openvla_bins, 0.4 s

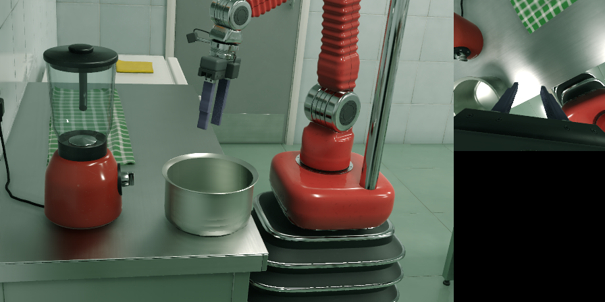R -43 -73 1584, -19 94 30, 45 -19 87, 60. Camera 693, 7 -92 -38

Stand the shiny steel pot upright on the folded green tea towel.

166 148 66 122 147 127 120
